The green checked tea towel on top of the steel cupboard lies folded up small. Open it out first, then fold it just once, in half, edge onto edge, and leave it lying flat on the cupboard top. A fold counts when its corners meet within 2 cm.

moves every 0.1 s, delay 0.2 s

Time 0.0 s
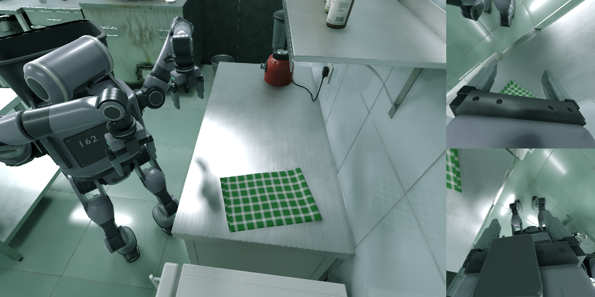C546 R436641372501600500421500439094e365601361 L467639446500600499579501561094e457601516

hold
R500497500 L500497500
R500491500e500491500 L500491500e500491500
R500482500e500482500 L500483500e500482500
R500475500e500477500 L500476500e500477500
R500474500e500477501 L500474500e499477499
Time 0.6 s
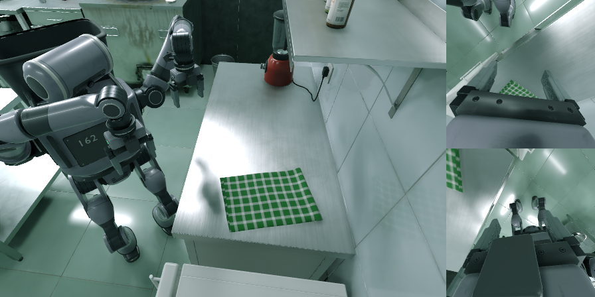C546 R436637372501600500421500439094e365598361 L467635446500600499579501561094e457597516

R500476500e500478501 L500475500e499477499
R500478500e500478501 L500477500e500478500
R500480500e500479499 L500480500e501479500
R500486500e499480497 L500486500e502481501
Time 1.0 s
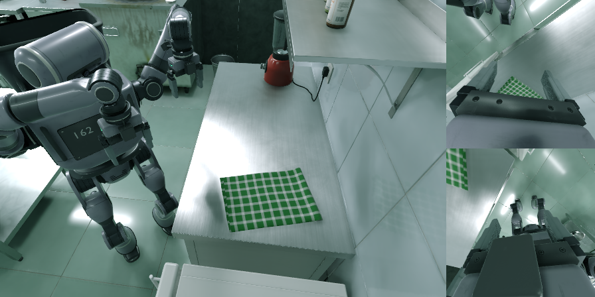C546 R436627372501600500421500439094e366588361 L467625446500600499580501561094e456587516

R500494500
hold
hold
hold
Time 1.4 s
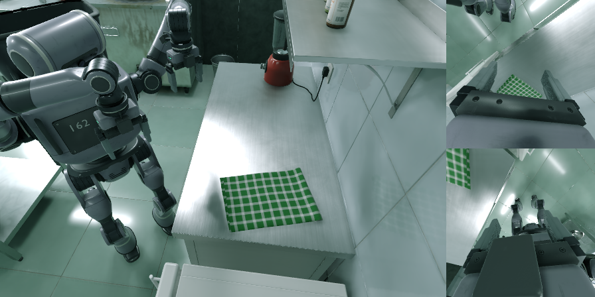C546 R436623372501600500421500439094e365583360 L467621446500600499579501561094e457583516

hold
hold
L502499500499499500500
L506499500497495501500
L511498500495491502500
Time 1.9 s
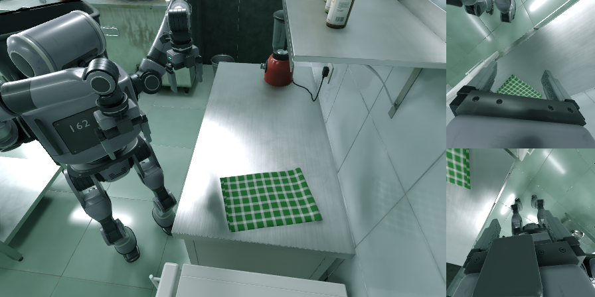C546 R436623372501600500421500439094e365583361 L467621446500600499579501561094e457583516

L516498500492486503500
L522498500490482505500e510518511
L528499500488477507500e514523513
L534501501487473509500e515527513
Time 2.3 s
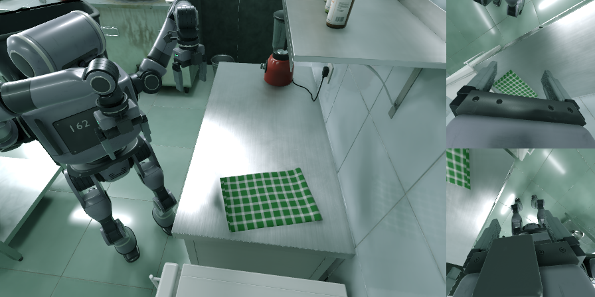C546 R436623372501600500421501439094e365583361 L474620446496599488566512574094e459588520

L538504501486470511500e516531513
L542508501486467514500e519536511
L546514500487465517500e521540508
L549522497488464520500e523543503
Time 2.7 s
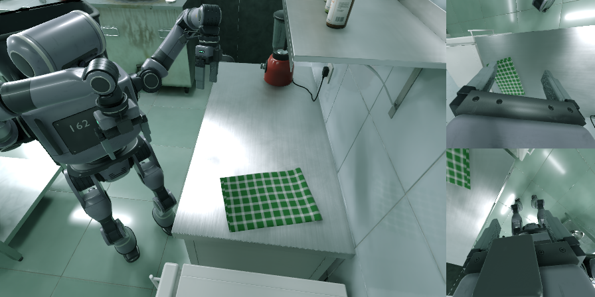C546 R436623372501600500421501439094e365583361 L489622447490593465526536589094e466600525

L549530493490463523500e525544497
L548537487493464526500e526545491
L545544480496465528500e528544483
L540550472500466529500e528542477
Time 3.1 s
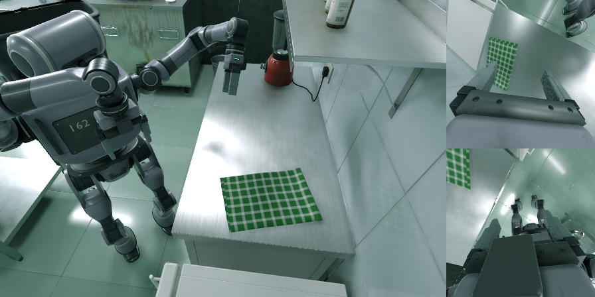C546 R436623372501600500421501439094e365583360 L510633444483582445465547581094e477619524

L535555464503467530500e527539469
Re499500500 L528557457506470529500e526534463
L520557451510472526500e524528458
L514552445513474523500e522523451
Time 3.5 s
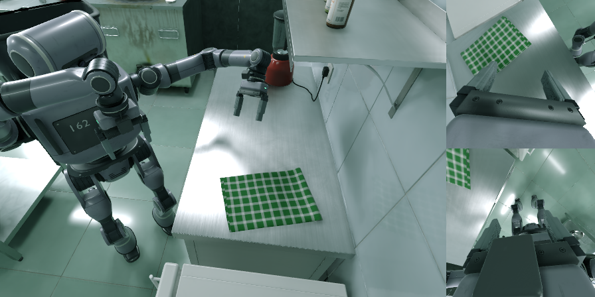C546 R436623372501600500421500439094e365583361 L525656430476575439418518554094e488636511

L508549444515475519500e519515449
L504544445517477515500e515508447
L502537447517478510500e511503448
L501530449517479506500e508496447
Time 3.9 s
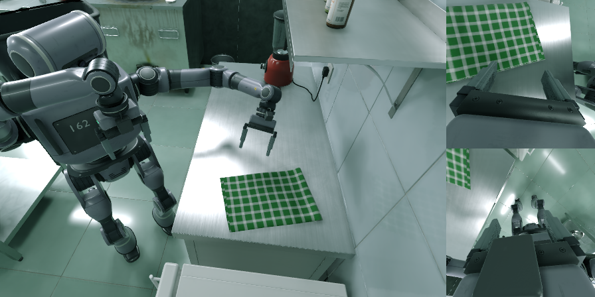C546 R436623372501600500421500439094e365583361 L529677407473580446404482521094e496643490

L502523454516479501500e505492450
L504515460515480497500e501488455
L506509464513481495500e498486457
L508502469511483493500e496485460
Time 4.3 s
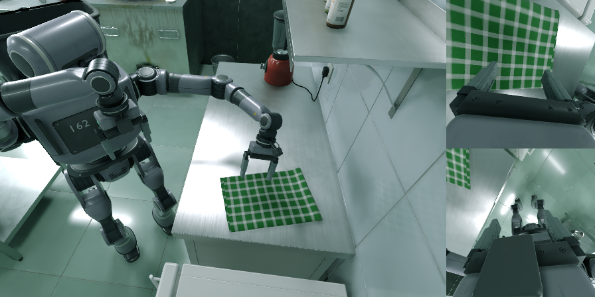C546 R436623372501600500421500439094e365583361 L529687387483590461404476487094e498640469

L509497473508485491500e495486467
L509494478506486491500e495487473
L509492482505488491500e493487477
L508491485503491492500e494488482
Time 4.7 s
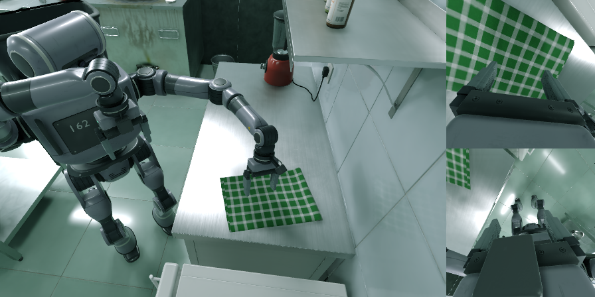C546 R436623372501600500421500439094e365583361 L533687376501596471407490463094e496634454

L506492489502493494500e495491486
L504494494501495496500
L502497497
hold
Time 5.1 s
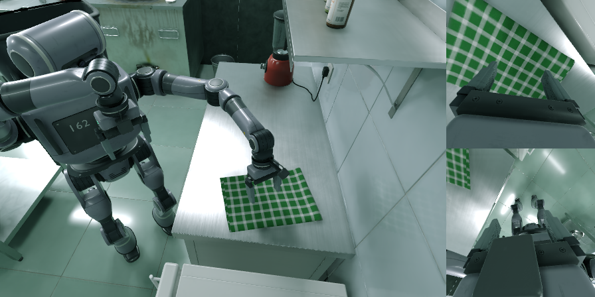C546 R436623372501600500421500439094e365583361 L535684371512596476412500453094e494630448

hold
hold
L500502500
L500507501
L499513501
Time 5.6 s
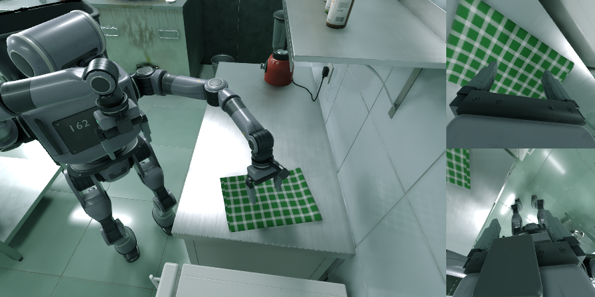C546 R436623372501600500421500439094e365583361 L535683370513596476412500453094e494630447

L499521501501500500500
L499526501
L498529502501500500500
L499525502
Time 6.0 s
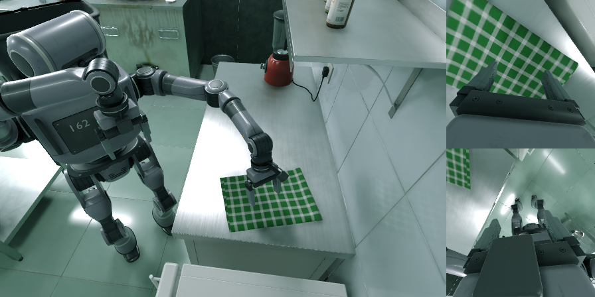C546 R436623372501600500421500439094e365583361 L535690371513596476412500453094e494634447

L499517501501500501500
hold
hold
hold
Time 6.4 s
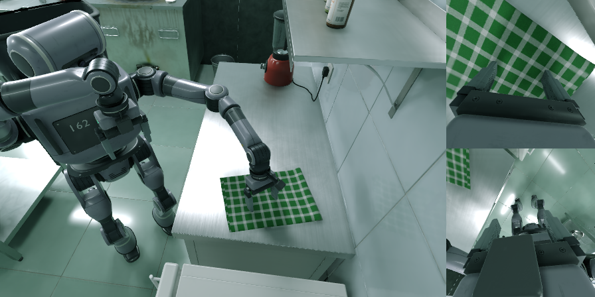C546 R436623372501600500421500439094e365583361 L535698371512597477412500452094e493637447

L500503501
hold
hold
L500502500
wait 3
L500502502501501499500
L501502506502503500500
L503503513504506501500
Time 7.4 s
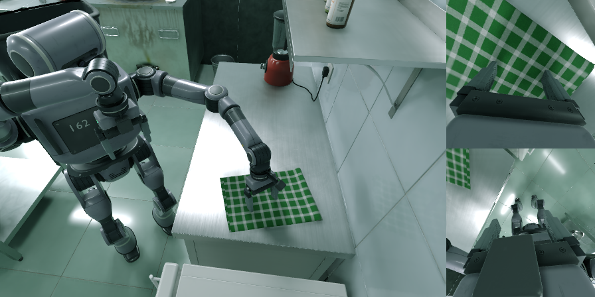C546 R436623372501600500421500439094e365583361 L535698371512597477412500453094e493637447

L505503521506508502500
L506503529508511502500
L507503535509514502500
L508503538510516502500
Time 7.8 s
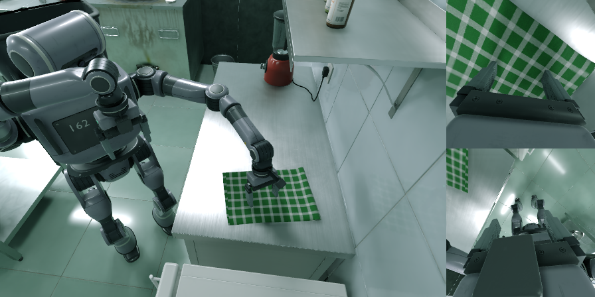C546 R436623372501600500421500439094e365583361 L536698379507598482407500463094e494637450

L507503538510516502500
L507503538510516502500
L508502540509516501500
L508502541507517500500
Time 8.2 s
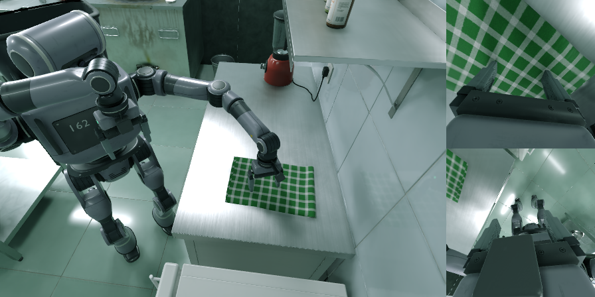C546 R436623372501600500421500439094e365583361 L539699393501600494401500485094e496636455

L507502542504517500500
L507502542502518500500
L508502543501518500500
L508502542501518500500
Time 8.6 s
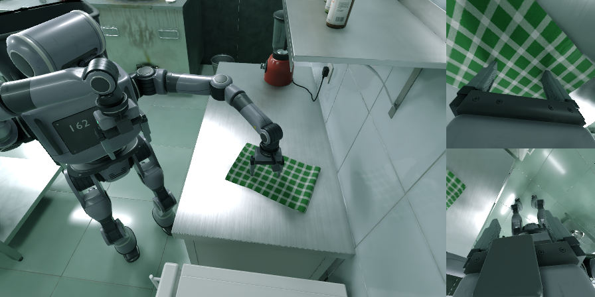C546 R436623372501600500421501439094e365583361 L542699410500600499400500509094e498635468

L508502541501517500500
L508501542500518500500
L507502542500518500500
L507502542500517500500
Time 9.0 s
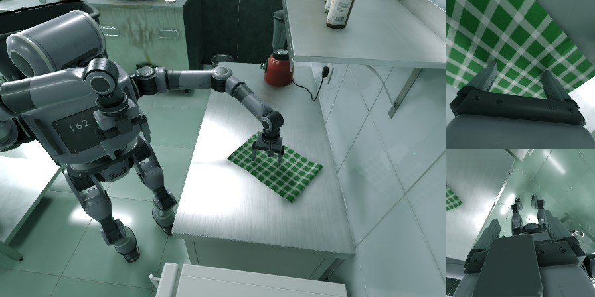C546 R436623372501600500421501439094e365583361 L545699427500600499406500534094e498635481

L508502542501517500500
L508502542501518500500
L507502542501518500500
L507502543500518500500
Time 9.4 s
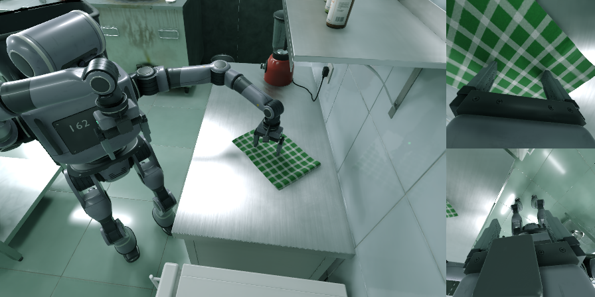C546 R436623372501600500421501439094e365583361 L548699443500600499417500556094e496635493

L508502542500517500500
L508502542501517500500
L508502543501518500500
L507502542500518500500
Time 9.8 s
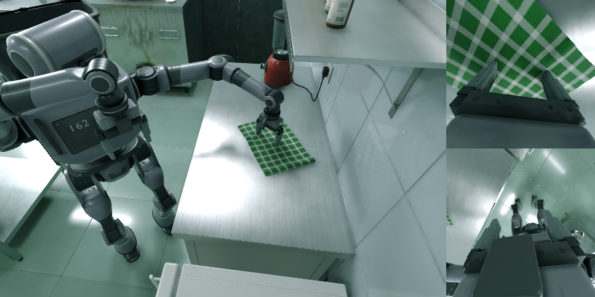C546 R436623372501600500421501439094e365583361 L551699460500600499433501574094e493635502

L507502542500517500500
L508502542501517500500
L508502543501518500500
L507502541500517500500
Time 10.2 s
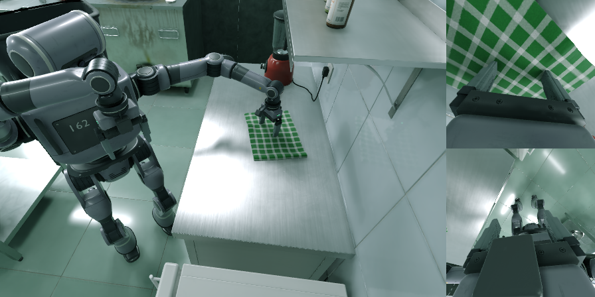C546 R436623372501600500421501439094e365583361 L554699477500600499454501589094e489635509

L506502537500515500500
L506502531501513500500
L505502522501509500500
L503502514501505500500
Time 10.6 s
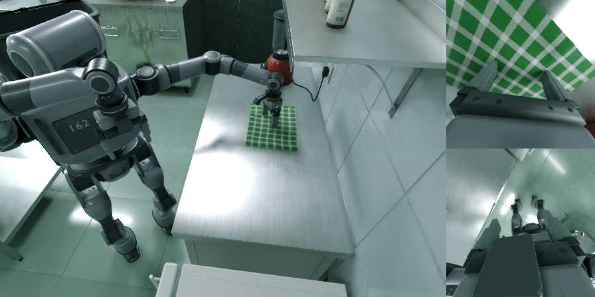C546 R436623372501600500421501439094e365583361 L557699491500600499474501597094e488635512

L501502507
L500502503500501500500
L500502502
hold
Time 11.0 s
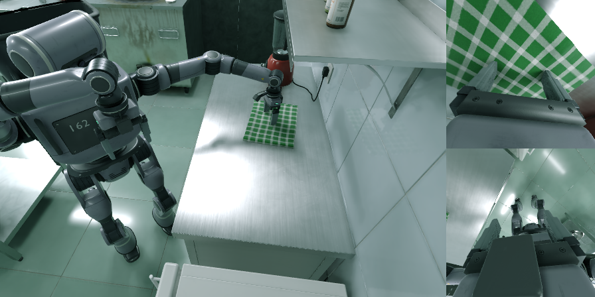C546 R436623372501600500421501439094e365583361 L557699495501600499478501598094e487635512

hold
hold
L500502501501499501500
L501502502501498501500
L502502502501495500500
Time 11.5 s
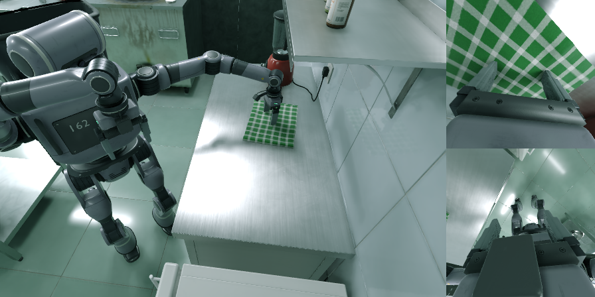C546 R436623372501600500421500439094e365583361 L557699495500600499478501598094e488635512

L503502503501492500500
L503502502501491501500
L503502502501493501500
L502502501501495500500
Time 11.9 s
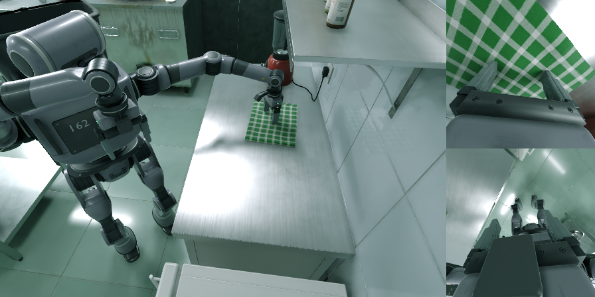C546 R436623372501600500421500439094e365583361 L558699496500600500469500595094e488635511

hold
L500502501
hold
hold
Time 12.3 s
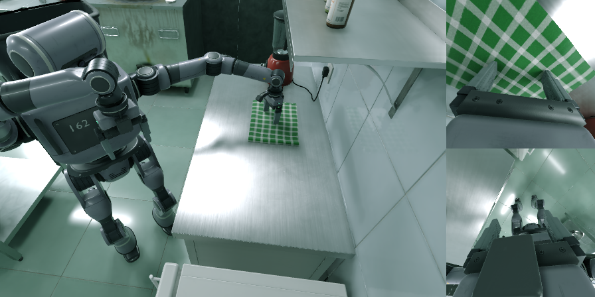C546 R436623372501600500421500439094e365583361 L559699496500600500466500594094e489635510

L501495503
L501489507
L502483517500497500500
L504479526500492499460
L507484531499476498460
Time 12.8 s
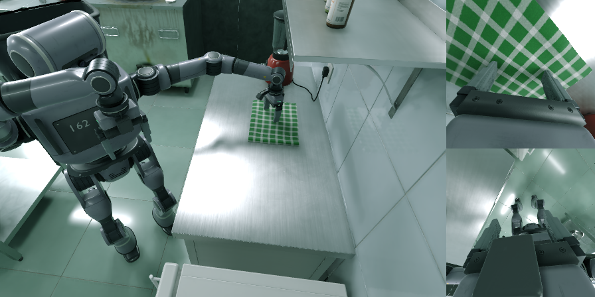C546 R436623372501600500421500439094e365583361 L559695499500600500464500593094e488635511

L508492532498460496460
L508497527497451495500
L507498522496450495471
L507499516495450496500
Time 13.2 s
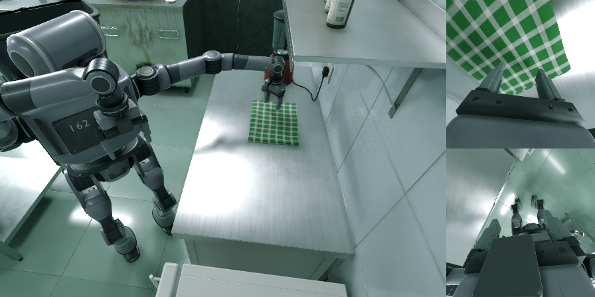C546 R436623372501600500421500439094e365583361 L562690512504600498424504565054e487634512

L507500513494450496500
L506500510493449496500
L506500509492449496500
L506500508491450496500
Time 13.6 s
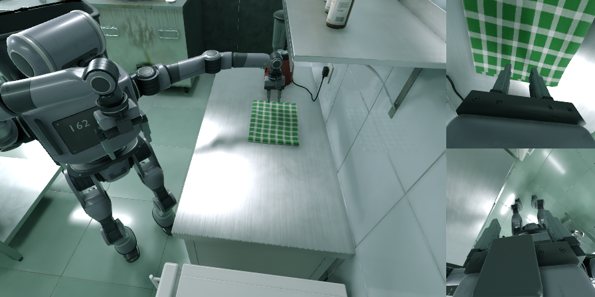C546 R436623372501600500421500439094e365583361 L565690518511599496401511498039e486634514

L506500507490450497500
L505500506489450497500
L505500505488450497500
L504500505488455498500
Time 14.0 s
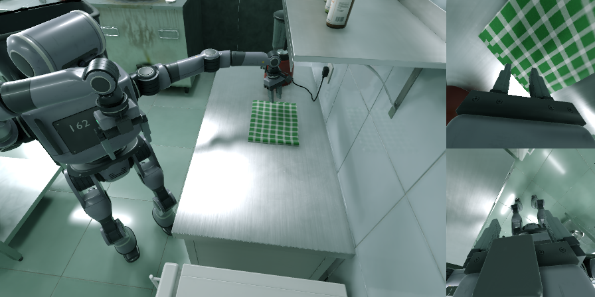C546 R436623372501600500421500439094e365583361 L567690520519598493428509431039e485634516

L504500503489460499500
L503500502491470499500
L502500501494480499500
L501500501497491500500
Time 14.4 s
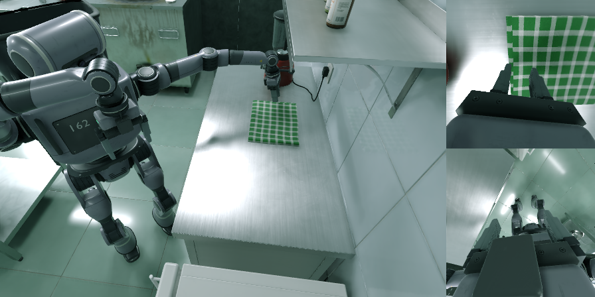C546 R436623372501600500421500439094e365583361 L569690522526596491477497403039e483634519

L501500500499497500500
hold
hold
hold
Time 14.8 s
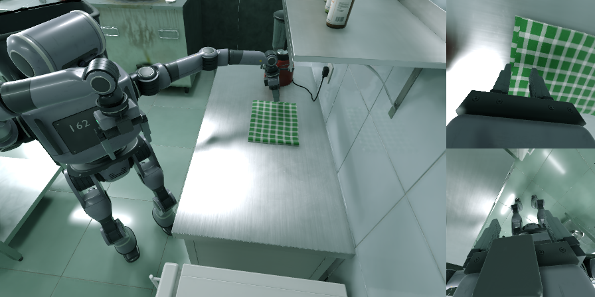C546 R436623372501600500421500439094e365583361 L569690522527596490485494401039e483634519

L500504500
L500509500501501499500
L501515500
L501518500500501499500
L501517500500501499500
